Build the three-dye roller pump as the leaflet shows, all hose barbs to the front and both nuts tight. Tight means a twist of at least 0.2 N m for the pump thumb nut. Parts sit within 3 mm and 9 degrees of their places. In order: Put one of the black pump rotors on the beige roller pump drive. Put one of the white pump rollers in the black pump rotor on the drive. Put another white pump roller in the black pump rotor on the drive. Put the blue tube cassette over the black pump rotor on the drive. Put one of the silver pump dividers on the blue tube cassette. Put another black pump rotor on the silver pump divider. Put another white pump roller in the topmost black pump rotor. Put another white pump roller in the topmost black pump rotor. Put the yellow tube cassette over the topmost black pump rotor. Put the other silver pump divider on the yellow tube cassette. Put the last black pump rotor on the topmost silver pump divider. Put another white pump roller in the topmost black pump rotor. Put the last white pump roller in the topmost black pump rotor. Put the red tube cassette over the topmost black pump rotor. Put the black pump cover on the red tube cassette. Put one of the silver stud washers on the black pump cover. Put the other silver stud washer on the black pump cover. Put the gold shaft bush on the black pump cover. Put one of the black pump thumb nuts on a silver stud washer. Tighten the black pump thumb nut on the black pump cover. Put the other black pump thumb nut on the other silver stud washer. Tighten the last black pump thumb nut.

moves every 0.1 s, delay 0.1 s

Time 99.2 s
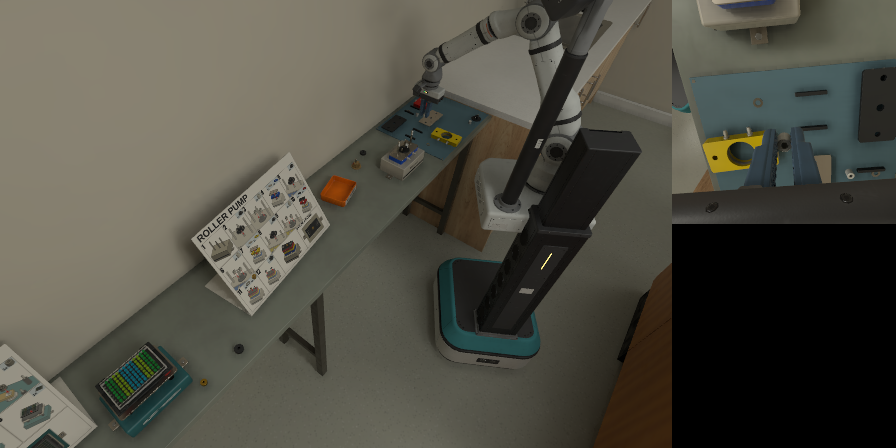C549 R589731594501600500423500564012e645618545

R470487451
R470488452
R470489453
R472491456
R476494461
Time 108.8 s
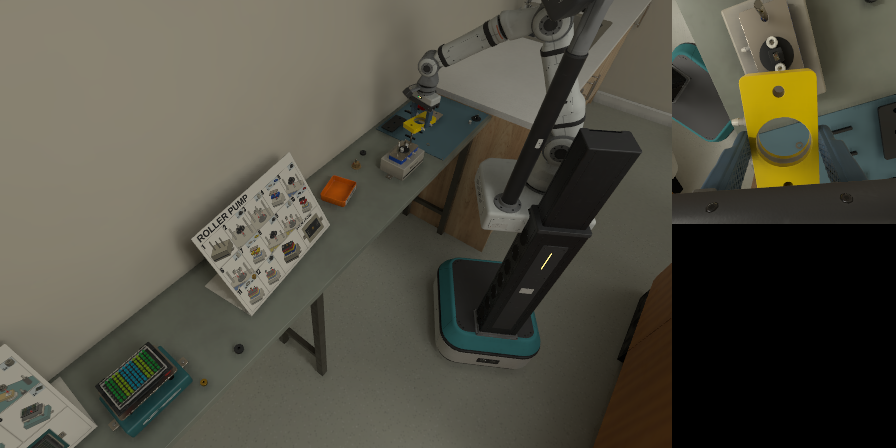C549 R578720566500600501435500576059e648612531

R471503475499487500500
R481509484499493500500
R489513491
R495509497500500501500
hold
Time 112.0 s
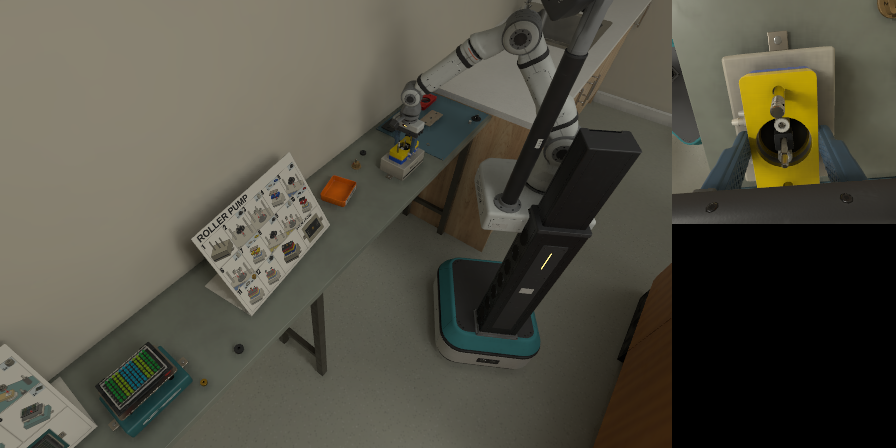C549 R566742557500600500423500564060e630622532

hold
hold
hold
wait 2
R500487500
R500473501500500500504
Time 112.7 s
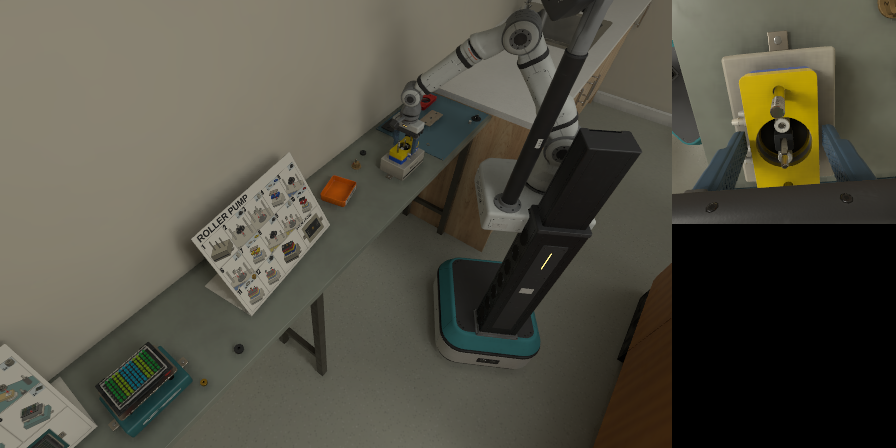C549 R567742557500600500423500564068e630622532

R502459504
R506456511
R514468528
R523486543
R528502551
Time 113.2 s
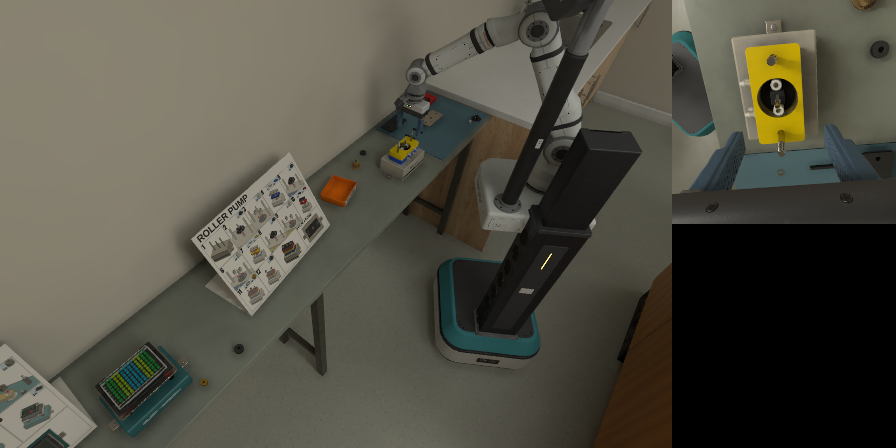C549 R570725565500600500423500564072e640616531

R528508552
R527512551
R527513551
R527516550
R527517550
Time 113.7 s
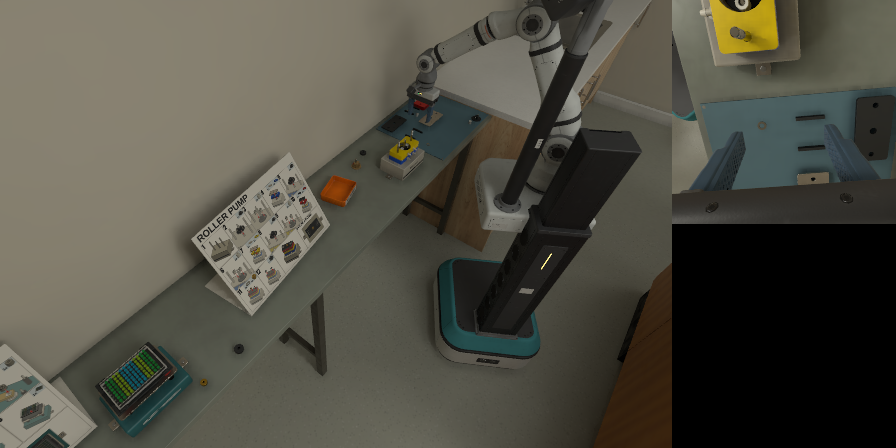C549 R584729591500600499423500564072e644617543

R526519549
R526520549
R525522548
R525523547501499500500
R524526545
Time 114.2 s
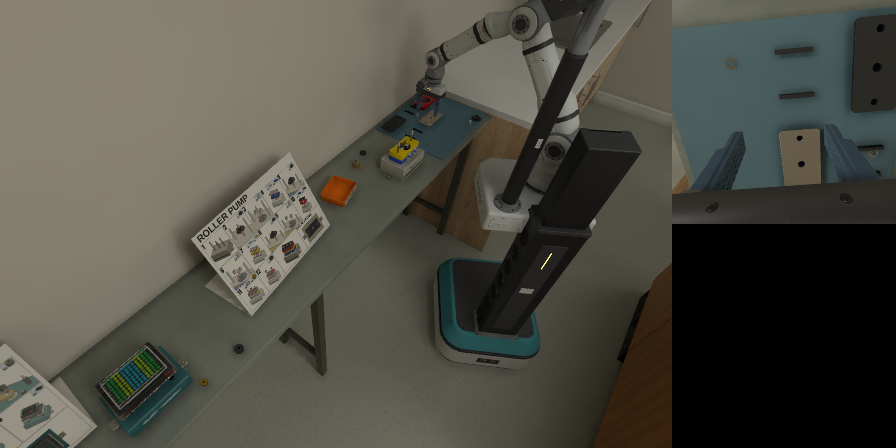C549 R598740615500600499423500564072e645624558

R522527541
R518526534
R514524526
R509521516
R505517509
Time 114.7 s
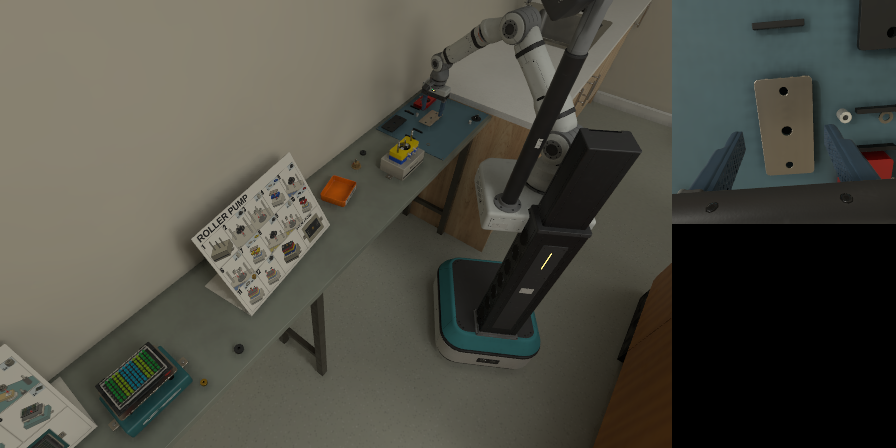C549 R607753633500600500423500564072e646634572

R502510504
hold
hold
R500500499
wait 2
R500504500
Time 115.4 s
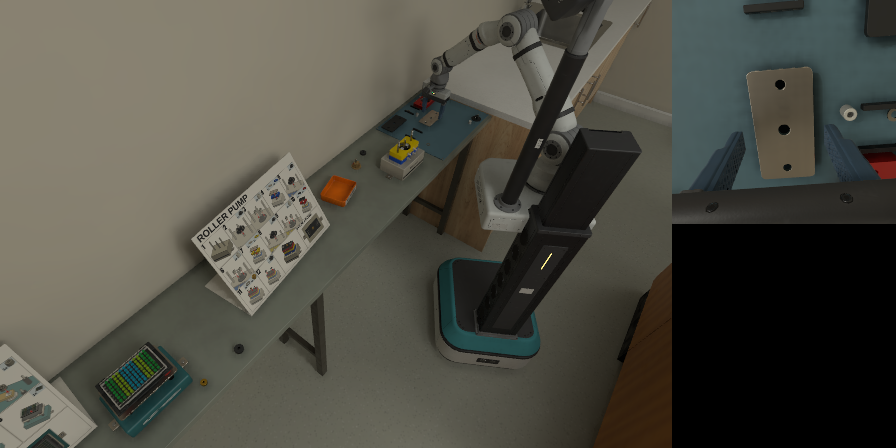C549 R608756635500600500423500564072e645637575

R499509500500501500500
R499511500
R500509500
R500506500
R500504500
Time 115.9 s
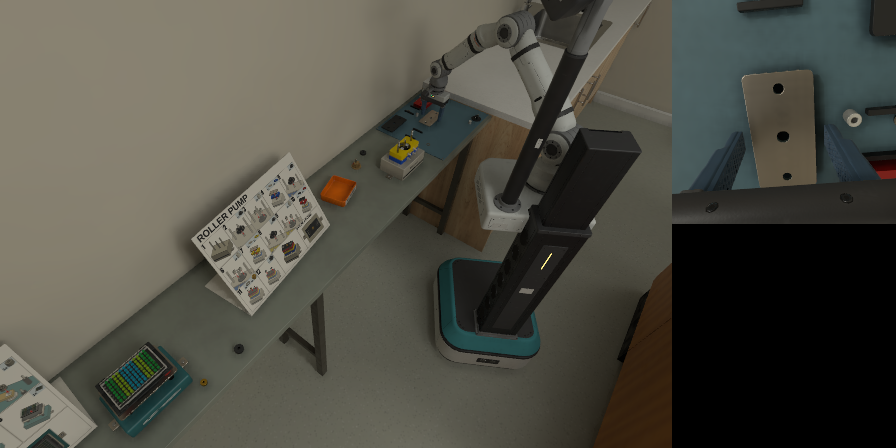C549 R608760635500600500423500564072e644639577

R500502500
hold
R501500500500500500474
R500500500
hold
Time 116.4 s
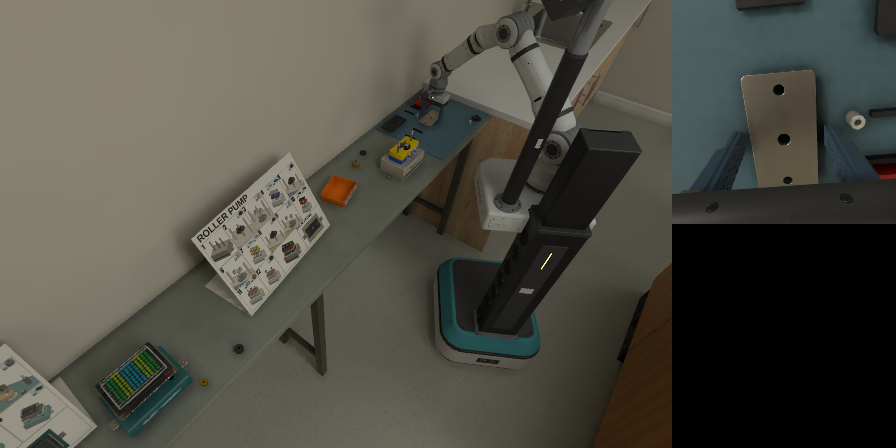C549 R608761635500600500423500564072e644640577

hold
hold
hold
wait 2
R499489498
R497477494
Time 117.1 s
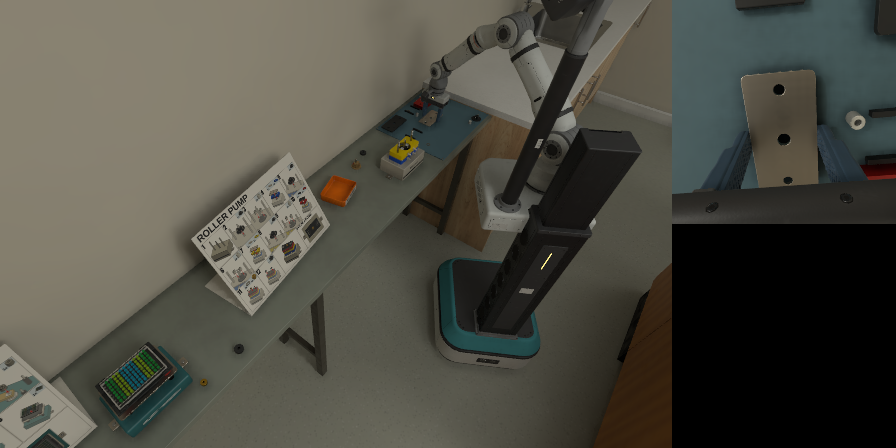C549 R608761635500600500423500564060e644640577

R491468483
R486466473
R481467464
R479469460
R478472458
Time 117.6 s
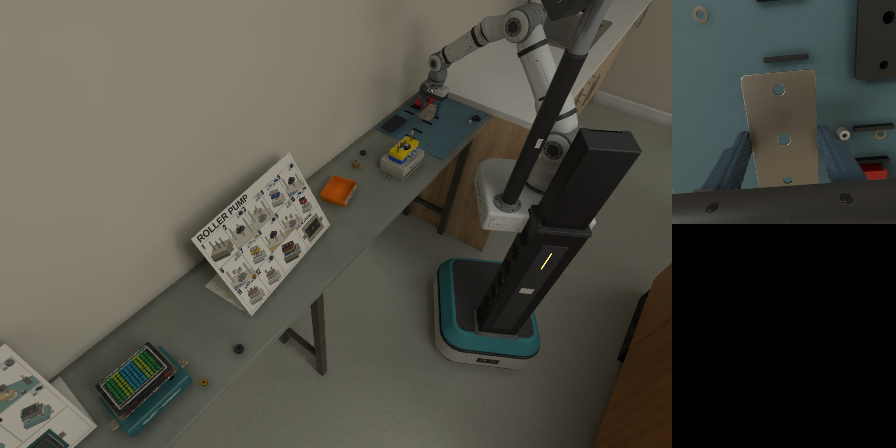C549 R602746623500600501423499564060e645630567

R477474458
R477476457
R476477456
R476478455
R476479455
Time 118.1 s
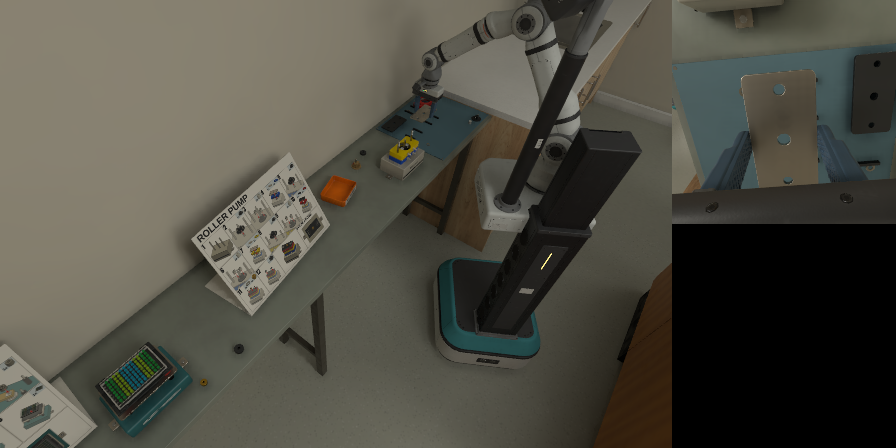C549 R590733601500600501423500564060e644621551

R476481455
R476482454
R476484454
R476486454
R476489455
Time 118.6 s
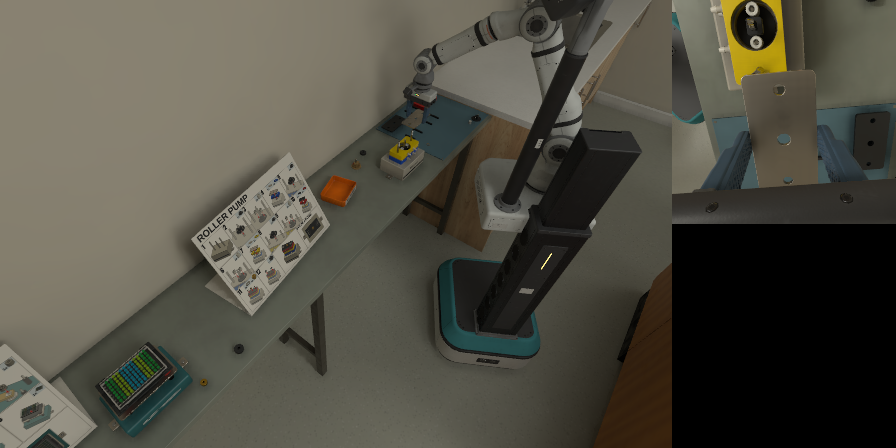C549 R577724578500600501423500564060e643616538

R477492458
R481497464
R485502470
R490508480
R494511489
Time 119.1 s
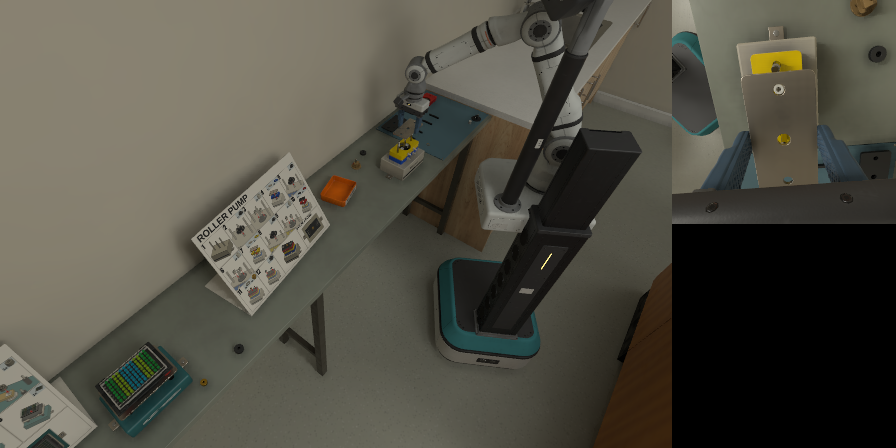C549 R567722559500600500423500564060e640615530

R497508496
R499503499
hold
hold
R500501500
R500503500
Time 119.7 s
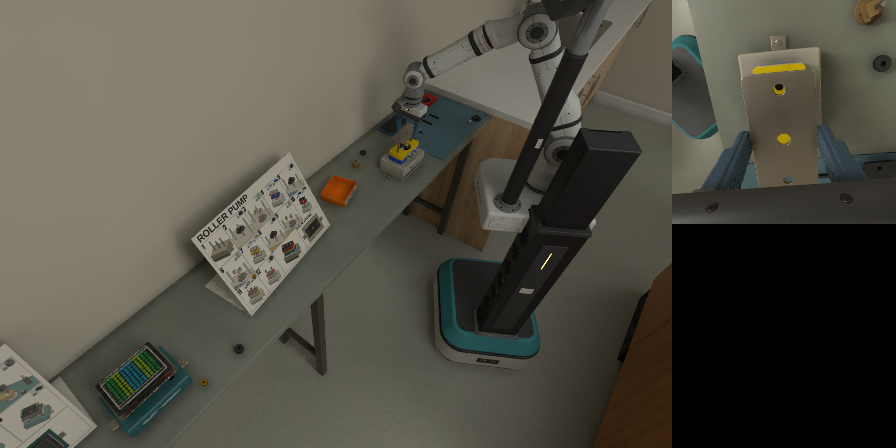C549 R566725557500600500423500564060e638616529

R501504500
R501504500
R500504500
R500505500
R500505500
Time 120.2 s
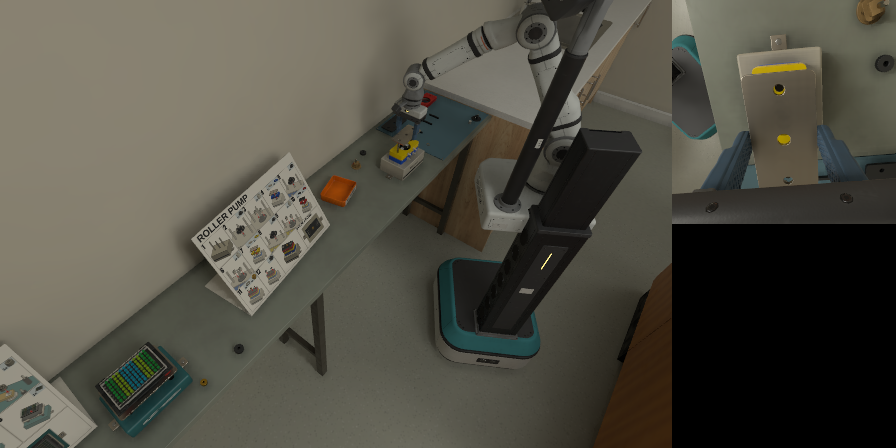C549 R566727557500600500423500564060e638617529

R500504500
R500502500
hold
hold
hold
R500507500
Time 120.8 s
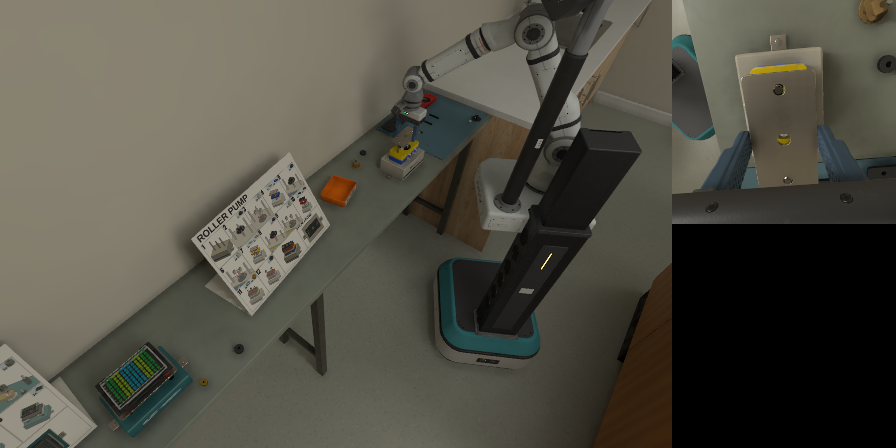C549 R566729557500600500423500564060e637617530

R500513500
R501518500
R500517500
R501515500
R500512500
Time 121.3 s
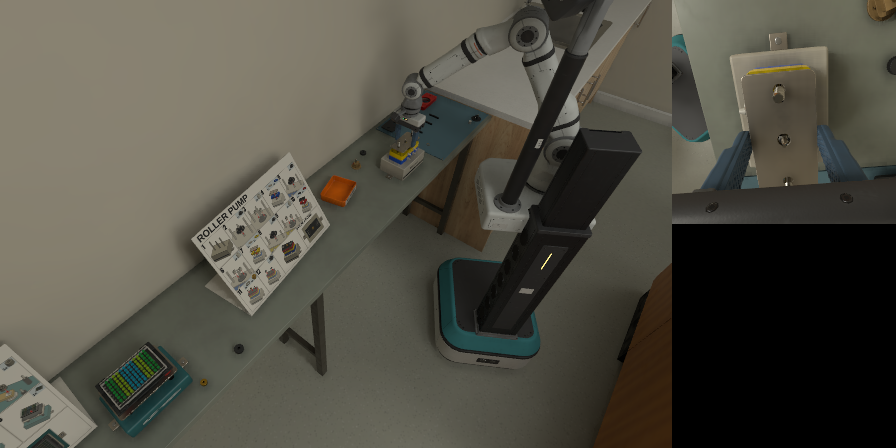C549 R566736557500600500423500564060e634619531

R500508500
R500506499500500500514
R500503500500500500508
hold
hold
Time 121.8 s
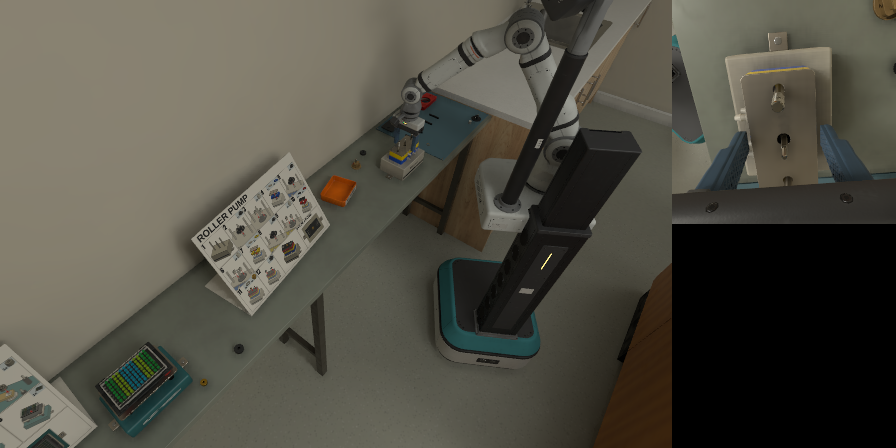C549 R566739557500600500423500564068e632621532

hold
hold
R500488500
R501475501500500500461
R507465506
R516466513
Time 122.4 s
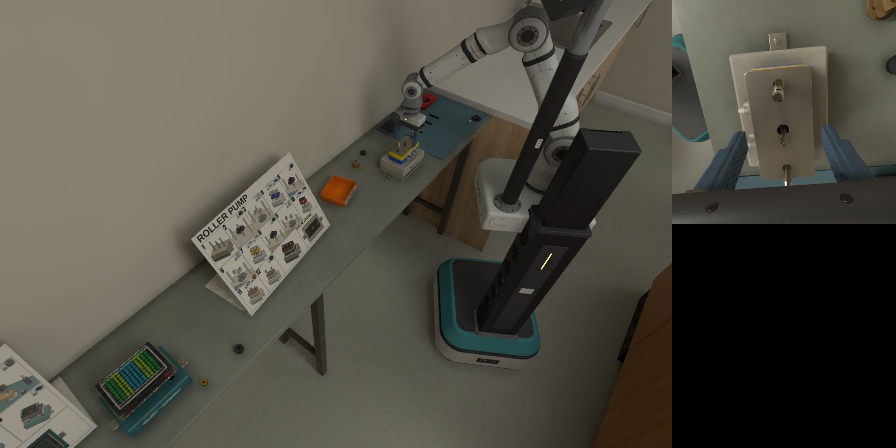C549 R567733558500600500423500564064e634619531

R527477523500499500500
R537491531
R542502536500499500500
R543506537500499499500
R542508536500498499500
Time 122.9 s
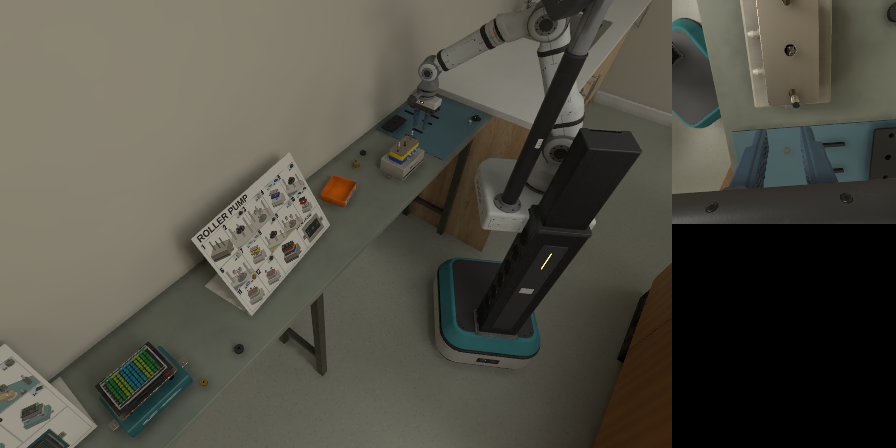C549 R583726571499600500423500563029e646613533

R542509536
R542511536500498500500
R542511536
R541512535501498500500
R541513535501498499500
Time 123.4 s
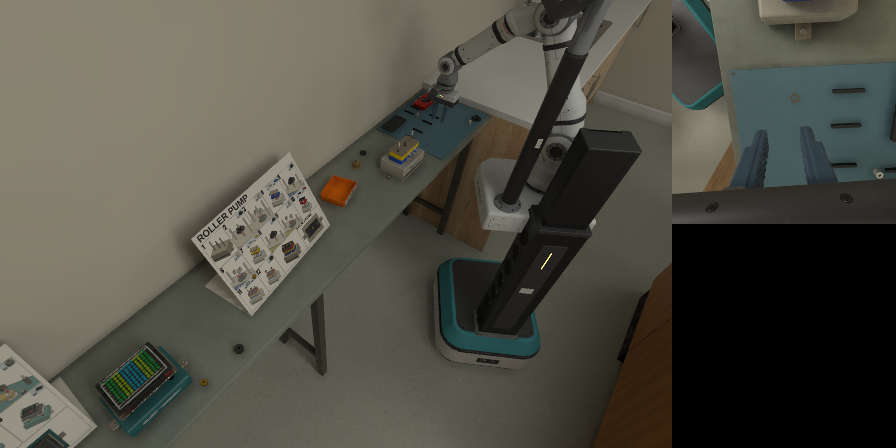C549 R604731589499600499421500561029e654612540

R542514535
R541514536500499499500
R541514535500498500500
R541515535
R541516535501498500500
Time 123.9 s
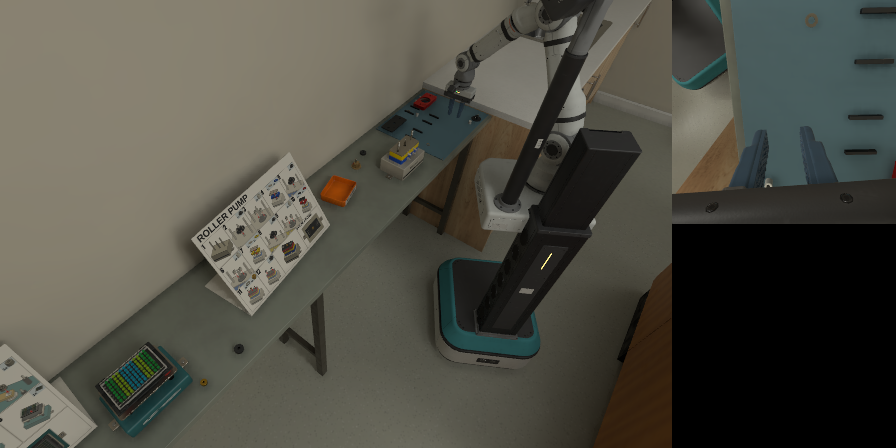C549 R626739607499600499419500558029e659614551

R540517535
R540517535501499499500
R540518534500499499500
R538518533
R535518530
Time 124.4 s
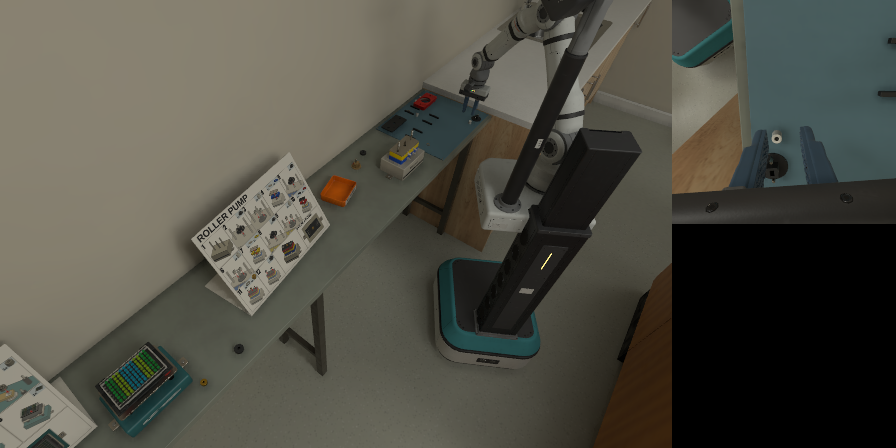C549 R646748625500600499417500556029e666620564

R530516526501499500500
R525515521
R518513515
R511511509500500499500
R505507504
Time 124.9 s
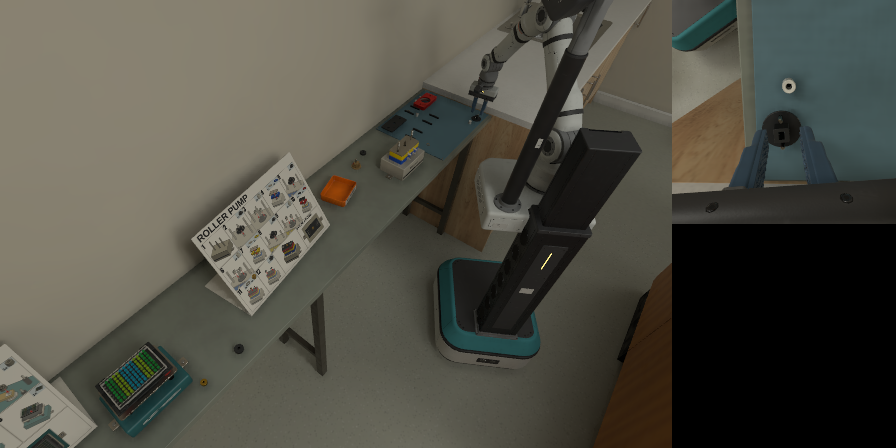C549 R659755636499600500417500556029e672627575

hold
R500500500
hold
R500501500
R500505500
R501510499500501500500
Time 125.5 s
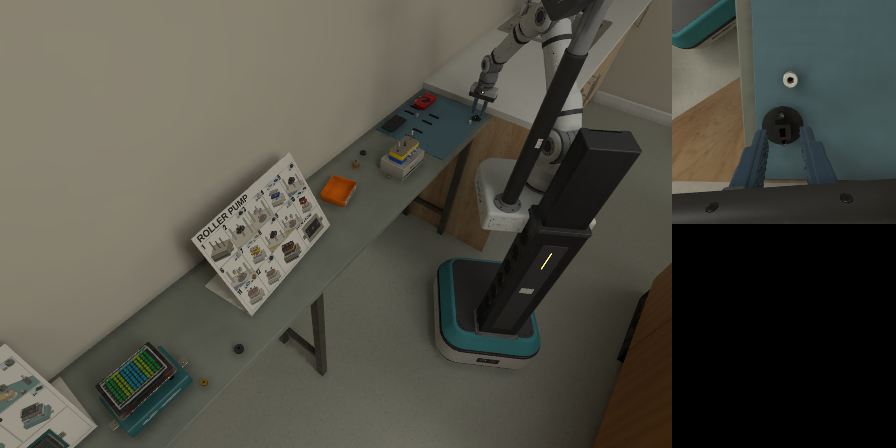C549 R660757636500600500417500556029e672628577

R501511500
R500509500
R500506500
R500504500
R500502500
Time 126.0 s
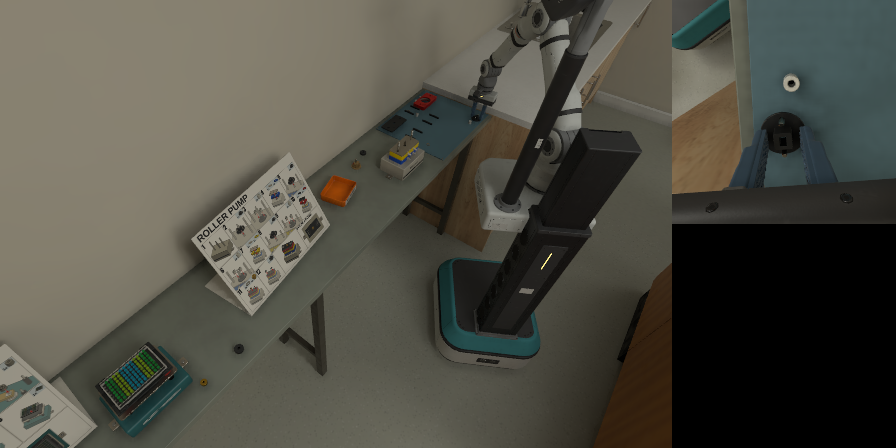C549 R660761636500600500417500557029e671631580

hold
R500500499500500500478
hold
hold
hold
hold
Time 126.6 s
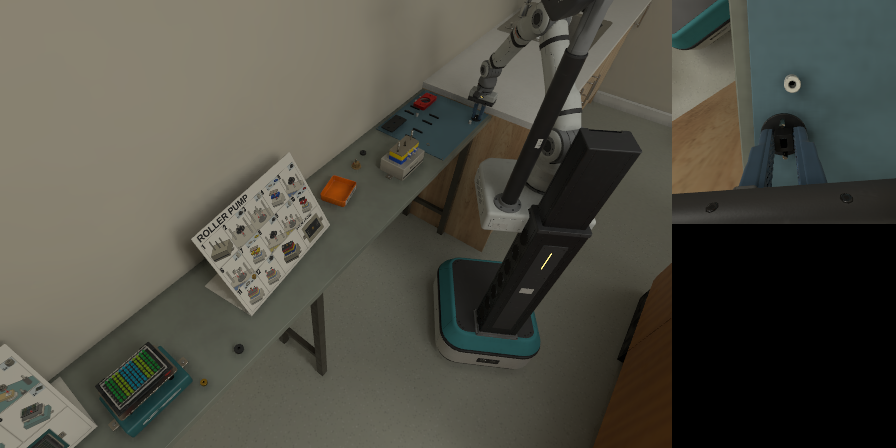C549 R660762636500600500417500557016e671631580

hold
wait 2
R497488498
R492477494
R481470484
R471471475500501500500
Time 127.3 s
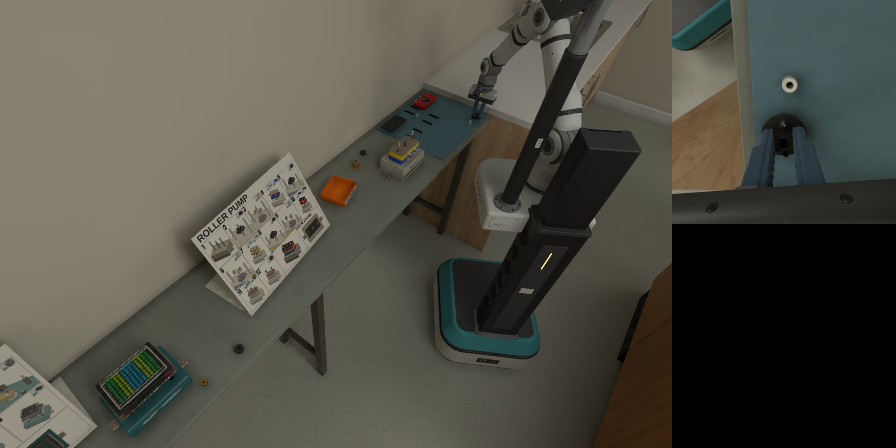C549 R659758635500600500418500557016e671628577

R464473469
R461475466500501500500
R459478465500501500500
R458480465
R458481465499502501500
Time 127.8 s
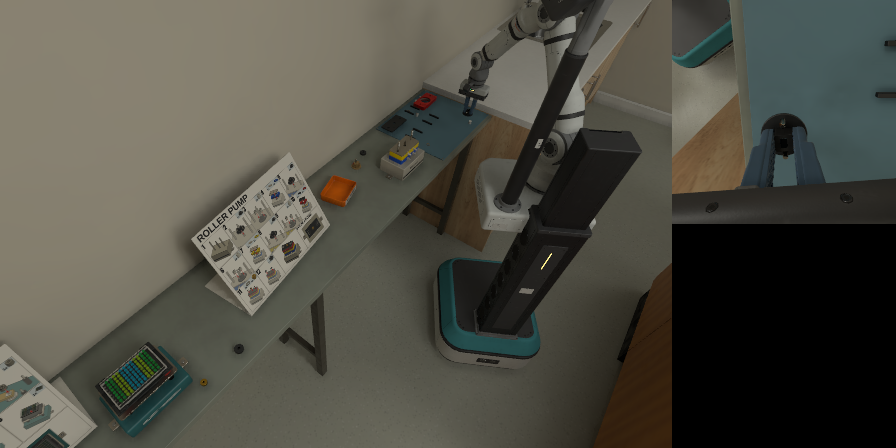C549 R641744620501600501418500558016e665618561

R459482464499502501500
R458483464
R457484464500501500500
R457484464500502500500
R458485464
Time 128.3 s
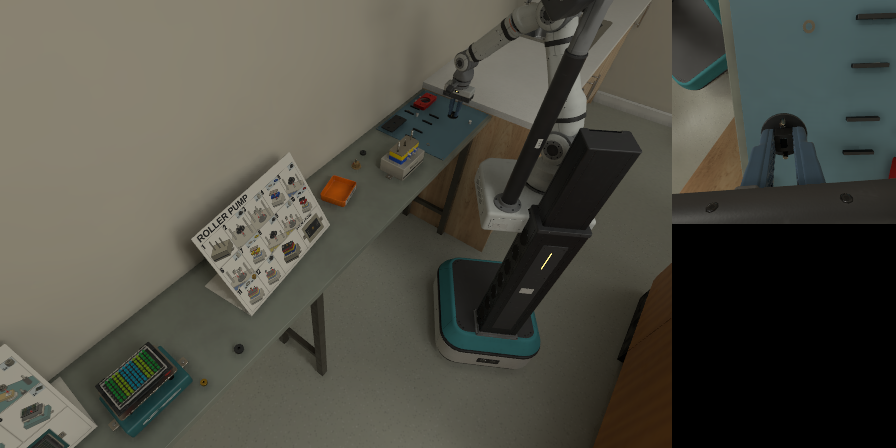C549 R620735602501600500420500560016e659613548

R458486464499502501500
R457486464
R456487463
R456487463500501501500
R457489463500502500500
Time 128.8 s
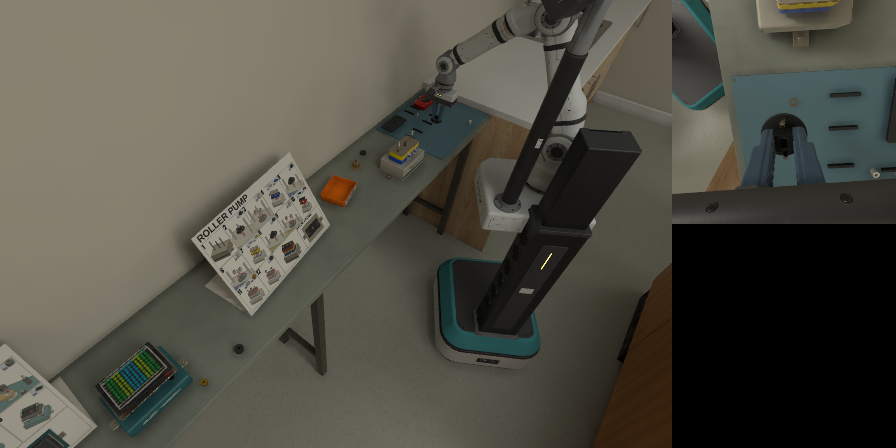C549 R598728584500600500422500562016e653611538

R457489464
R458491465499501500500
R460493466499501501500
R466495471
R472497476
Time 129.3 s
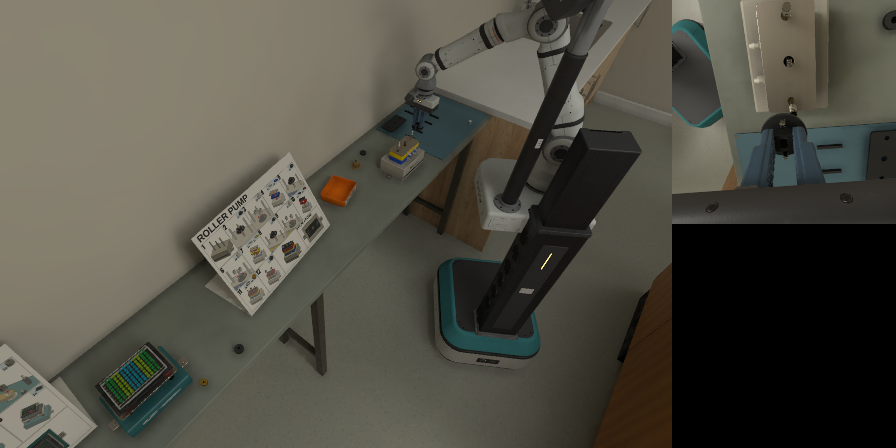C549 R576723566500600500423500564016e645613531

R479501482
R485504487
R492504493
hold
hold
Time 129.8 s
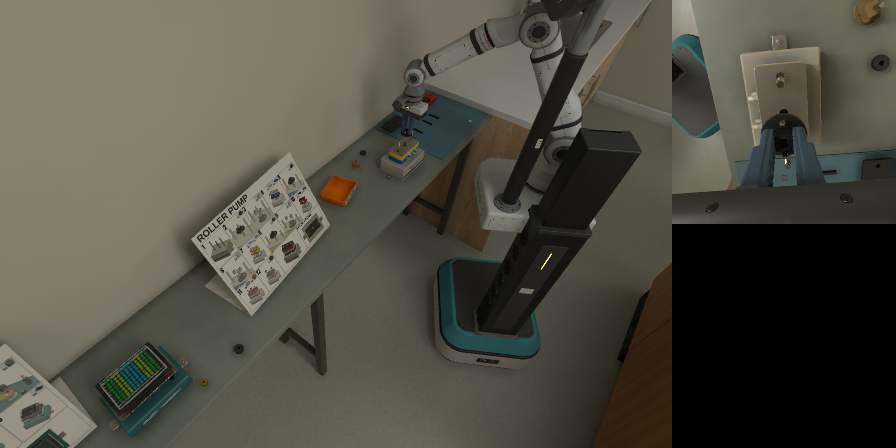C549 R566724557500600500423500564016e639616529

hold
R500504500
R500509500
R500511500
R500510500
